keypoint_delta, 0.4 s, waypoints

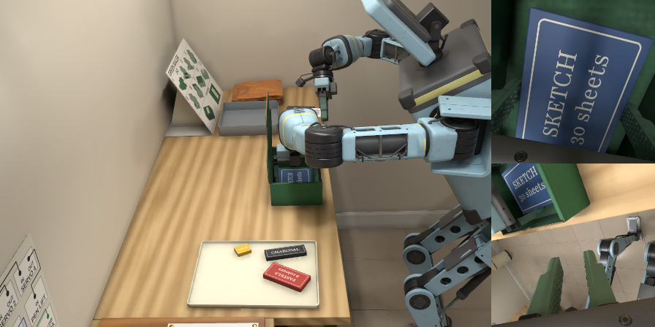R 212 815 1710, -4 78 -62, 21 61 76, 24. L 97 945 1528, 0 100 1, 100 0 -5, 104. Base. Camera 970, -3 50 87, 100 7 0

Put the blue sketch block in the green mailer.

R500500500500500500500500500 L500507500491501500511501499 B500500500
